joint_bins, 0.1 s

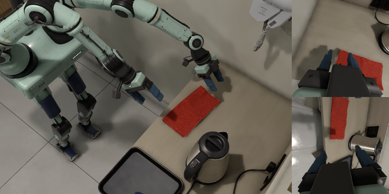R joints -49 51 -26 103 59 -11 -138, 506 87 896, 65 18 -74, 71 20 67, 94. L joints -4 62 -43 63 64 26 -59, 659 346 845, 62 3 -78, 5 -100 0, 50. Torso joints 340. Camera 932 -487 2010, -33 43 -84, 78 62 0

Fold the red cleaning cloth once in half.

128 128 127 128 128 128 128 255 140 110 149 149 150 115 89 136 128
